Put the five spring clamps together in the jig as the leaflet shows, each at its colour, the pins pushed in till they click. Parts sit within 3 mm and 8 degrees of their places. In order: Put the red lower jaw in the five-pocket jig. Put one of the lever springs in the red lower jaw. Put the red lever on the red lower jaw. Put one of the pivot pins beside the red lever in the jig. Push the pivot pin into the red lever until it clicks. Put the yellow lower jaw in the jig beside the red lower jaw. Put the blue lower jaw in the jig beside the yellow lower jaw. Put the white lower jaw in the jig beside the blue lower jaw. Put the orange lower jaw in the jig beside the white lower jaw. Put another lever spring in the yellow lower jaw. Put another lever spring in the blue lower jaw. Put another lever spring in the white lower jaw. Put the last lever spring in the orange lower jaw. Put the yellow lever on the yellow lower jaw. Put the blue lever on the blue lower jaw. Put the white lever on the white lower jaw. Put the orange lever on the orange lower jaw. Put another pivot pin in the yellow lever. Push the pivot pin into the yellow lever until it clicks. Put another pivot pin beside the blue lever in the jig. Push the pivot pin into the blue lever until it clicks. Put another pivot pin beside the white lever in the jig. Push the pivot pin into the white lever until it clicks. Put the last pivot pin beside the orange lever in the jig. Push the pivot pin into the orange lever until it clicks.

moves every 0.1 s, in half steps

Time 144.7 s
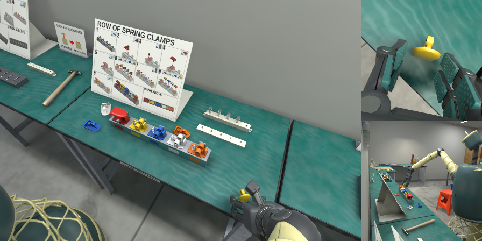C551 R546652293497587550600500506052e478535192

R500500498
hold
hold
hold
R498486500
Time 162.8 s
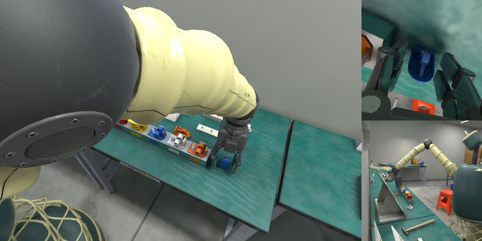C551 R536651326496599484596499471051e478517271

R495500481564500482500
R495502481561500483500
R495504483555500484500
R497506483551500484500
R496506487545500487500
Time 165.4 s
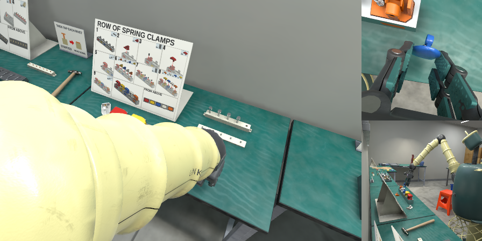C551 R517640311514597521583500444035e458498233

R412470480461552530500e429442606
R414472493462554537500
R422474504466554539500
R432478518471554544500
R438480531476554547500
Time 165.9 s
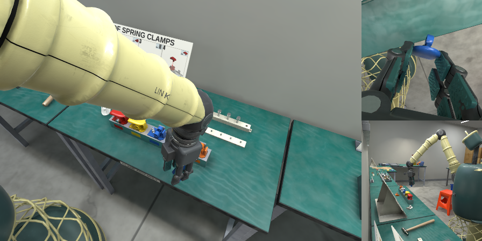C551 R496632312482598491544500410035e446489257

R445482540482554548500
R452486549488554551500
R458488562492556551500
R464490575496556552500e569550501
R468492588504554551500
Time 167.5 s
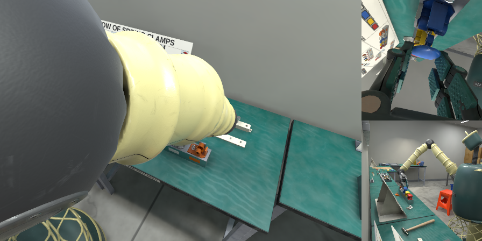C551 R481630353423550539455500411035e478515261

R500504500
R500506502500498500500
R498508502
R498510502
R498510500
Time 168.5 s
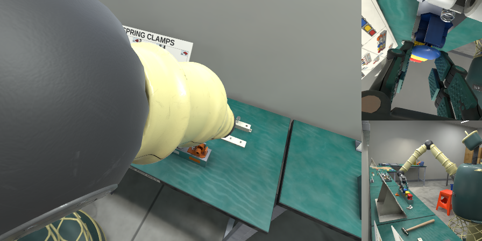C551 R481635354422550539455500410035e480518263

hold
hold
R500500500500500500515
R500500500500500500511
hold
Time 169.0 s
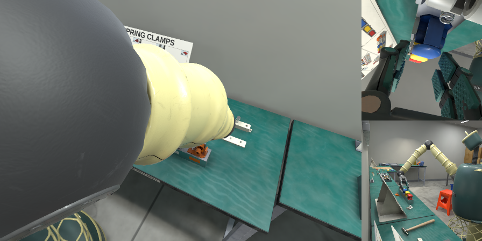C551 R481635354422550539455500411050e480518263

hold
hold
hold
R498482500
R498464500498498500496
R489452506497488493500
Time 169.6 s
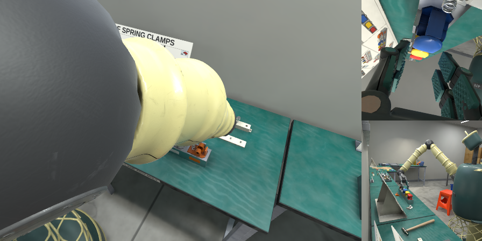C551 R481631353422550538456500410044e478516262

R477448519494474487493
R463454531492458476500
R452464537493446469496
R445474540495440465500
R443482538498438463496
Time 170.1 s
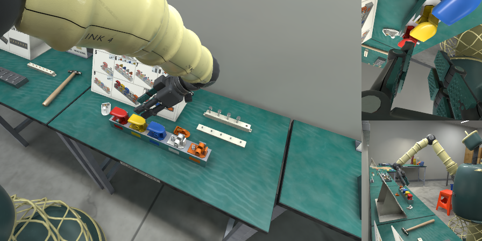C551 R471620361428570504495500400034e461504281

R443488538502438464500
R442492535508438465495
R442496533511438465500
R442500531515440466500
R442506531521440469500
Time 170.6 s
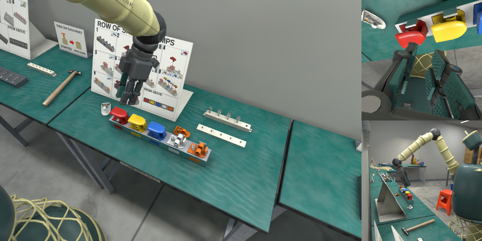C551 R455619371463590477552500415025e438494296

R445510530523438471500
R445512528526440476500
R445516528530440478500
R445522526533440481500
R447528526535440485500
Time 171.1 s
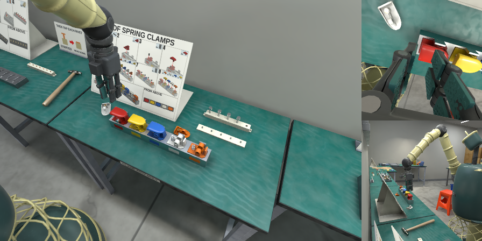C551 R440623379496599490591500458025e423487295

R448538524536440491500
R448550522537440496500
R452566521535446499500
R459576518530454501500
R476566510520470503500
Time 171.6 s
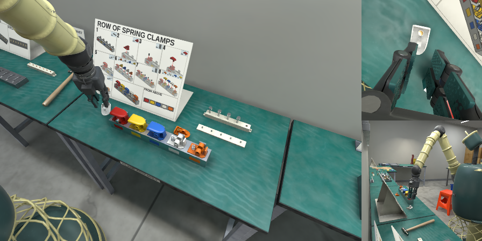C551 R426639385498598521599499511025e429490296

R491546503510488504500
R500526500504498501500
R500514500
R500506500500500500500
hold
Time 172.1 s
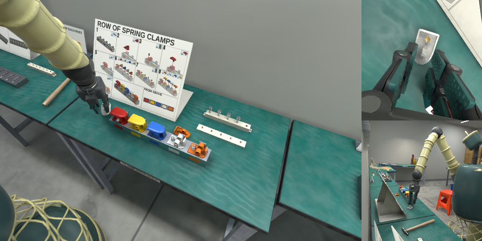C551 R425646386496597525599500517025e432493300

hold
hold
R500510500
R500522498502500500500
R500530498
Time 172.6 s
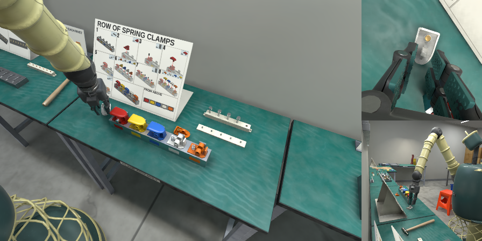C551 R425648385496597525599500517025e432494302

R500528500
R500520500
R500512500
R500506500
hold
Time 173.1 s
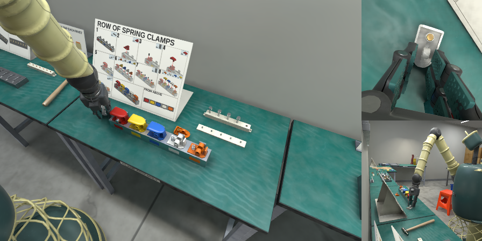C551 R425653385496597526599500517025e432496306

hold
R500500500500500500475
hold
hold
hold
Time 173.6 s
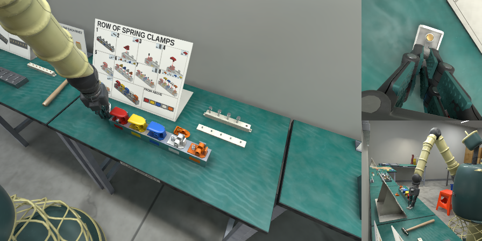C551 R425653386496597526599500517008e432496306

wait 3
R500500500
hold
hold
R500486500
R500468500
R505446497498500500500
R511428494496502499500e518478436
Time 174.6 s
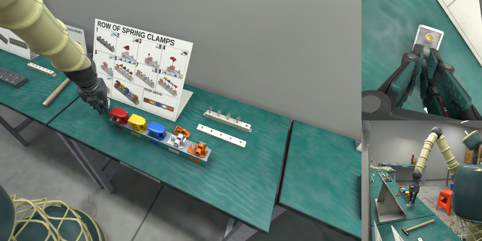C551 R426645385496597525599500516008e432493301

R526414486488504498500e522476423
R544406475482506497500e516478422
R560412465476508498500e513484431
R574424457470508497500
R582436454464508496500
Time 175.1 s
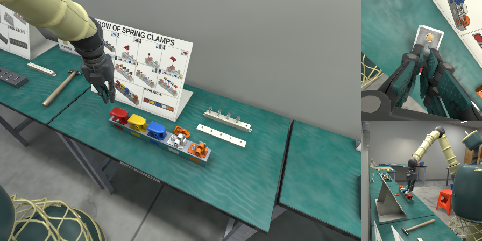C551 R442622376499600505599500510008e437488281

R588446453462510496500
R593454450462512496500
R597462446460512498500
R600472445460510498500e514514525
R598480442460510498500e519518533
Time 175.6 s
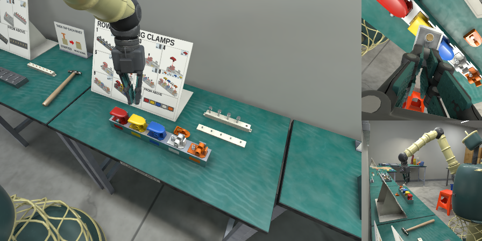C551 R468611361499596471600501500008e440489281

R598484441458512499500e520522542
R600488443458512499500e523528548
R602496443457510501500
R602502441457510501500
R603510439459510504500
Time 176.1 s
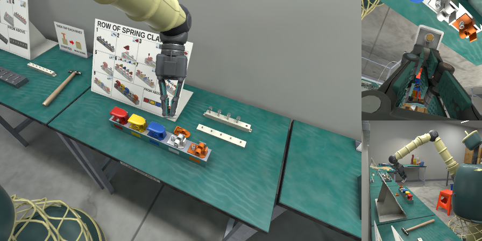C551 R495609345492578438599501488008e448498292

R603516437459510504500e550558552
R603524437459510504500e557568551
R603530439459510506500e558578554
R600538441461510506500
R598548442463510506500e540592581
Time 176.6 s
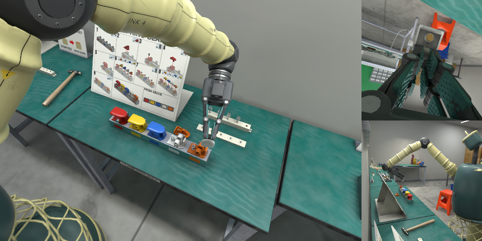C551 R523617328479550416597501477008e464517305

R592562446465508507500e522604605
R580574454467506507500e523618601
R565584462473504506500e529620575
R552588468479502505500
R531574481488500502500
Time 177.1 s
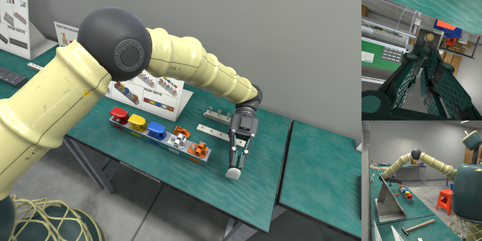C551 R542638317471526408595501470008e473547325

R513554492
R502532498
R500516500
R500508500
hold
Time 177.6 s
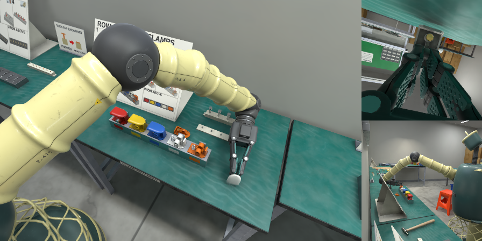C551 R543644316471526408596500471008e475554327

hold
hold
R500504502
R500510502
R500510502
R498506502500500500540
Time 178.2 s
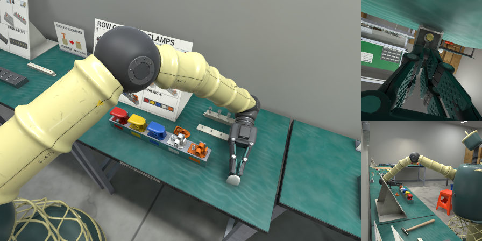C551 R543646317471526408596500471008e476556327

R498502500500500500540
R498500500500500500540
R500498500500500500540
R500498500500500500540
R500498500500500500540
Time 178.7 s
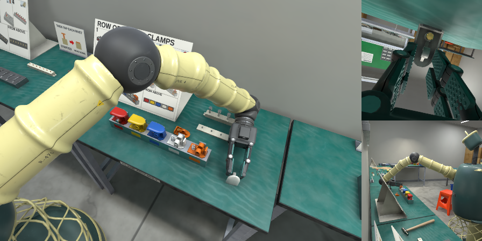C551 R543646317471526408596501471040e476556327

R498500500500500500525
hold
R500498500502500498500
R500498498515500494500
R499500496528500490500
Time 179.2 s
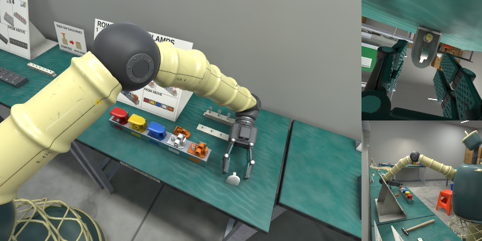C551 R543646316472533410596500471052e476553326

R497498493538500488500
R495500493545500487500
R497500493551500486500
R497500491555500482500
R498502490560500481500
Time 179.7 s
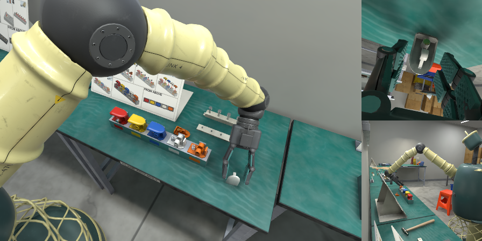C551 R542647314480573434596500471052e474531308

R496504489562500481500
R496504487564500482500e500420348
R494504485566500482500
R495504483564500482500
R495506483562500481500
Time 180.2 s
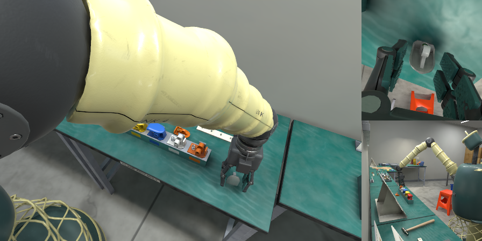C551 R541649310496599487596500471052e474511268

R494508485560500481500
R496510485557500483500
R496510487553500484500
R496510487549500485500
R498510490542500488500
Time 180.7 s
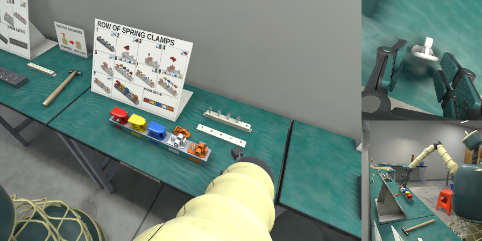C551 R540651307512592536596499471052e475515224

R497510491534500491500
R499506496519500495500
hold
hold
R496500501
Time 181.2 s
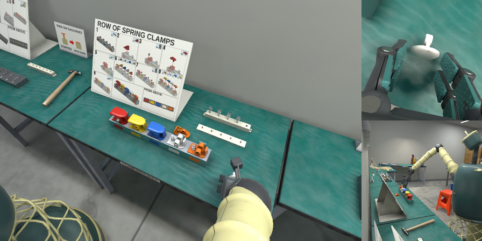C551 R540652307515587547596500471052e476522208

hold
R498500498500498500500
R498498502500498498475
hold
R498498502500500500500
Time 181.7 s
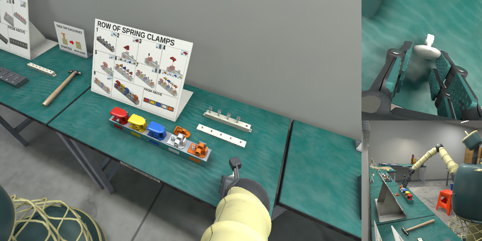C551 R540652307515587547596499472035e476522208

hold
hold
hold
R500484500
R498468502
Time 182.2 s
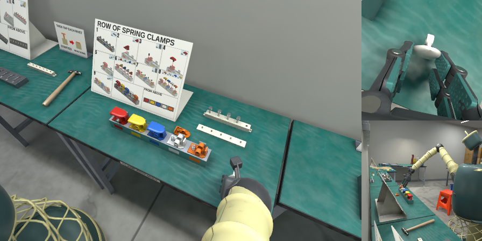C551 R540650307515587548596500472035e476522207

R484460501491510503500e469450532
R467460501481522507500e452414584
R455462505472532512500e443402617
R444464511467540517500e444416623
R441466515462546520500e449436620
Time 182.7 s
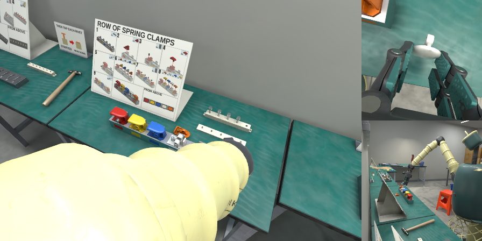C551 R529640308515596523584500446035e463502228

R443468517461550528500e456452627
R448472522462554535500e467468631
R448472534466556539500e486488615
R447474540469556544500e505508596
R451478541474556547500e523522574
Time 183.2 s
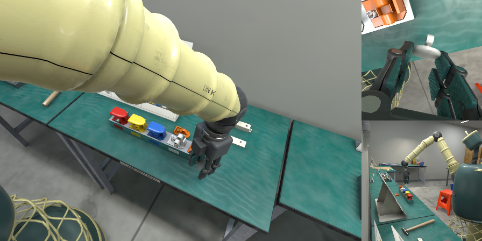C551 R514632316483598491547500411035e455495260

R457482544480558550500e536532552
R460484548486558550500
R461486553492558551500
R463486555498558554500
R466488560503556555500
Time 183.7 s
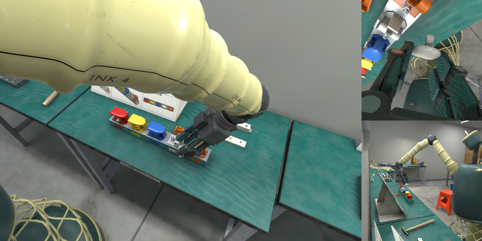C551 R504628330438578504494500400035e466505269

R471492566510556552500
R475496567513554549500
R481502556512544538500
R488506541512532526500
R494510523508520513500
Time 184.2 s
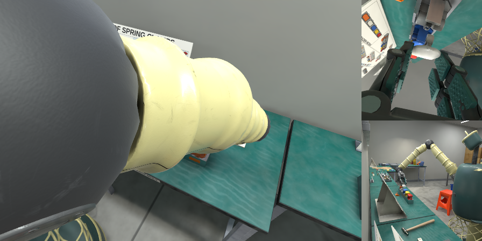C551 R498628344423551537457500410035e479516261

R498508510
R499504504502502502500
hold
hold
hold
hold
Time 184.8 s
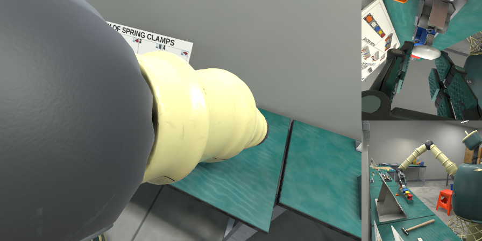C551 R498629345423550539455500411035e481518260

R498504500
R498508500500498502500
R500510500
R500512502
R498512500
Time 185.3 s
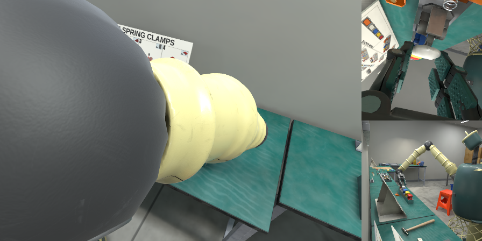C551 R498632345422549538456499410035e482520261

R498510500
R500510500
R500512500
R498512500
R498508502
